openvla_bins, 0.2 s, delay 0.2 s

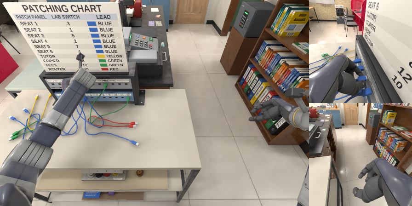R 371 43 554, -45 37 81, 53 -62 58, 15, tips 15 25 124, 15 68 125, 6 43 74, -10 40 66, -22 39 59. L -391 -90 765, -4 5 100, 100 -4 5, 0, tips 14 -38 123, 16 -60 125, 7 -44 64, -9 -41 57, -21 -40 52. Base. Head 0 47. Camera 1494, 0 -68 -73

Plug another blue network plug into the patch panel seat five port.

128 128 128 128 128 128 40 128 128 128 128 128 128 128 128 128 128 128 128 128 128 128 127 129 127 127 129 130 0 128 128 128 128 128 128 128 128 128 128 127 127 128 128 128 128 128 128 128 128
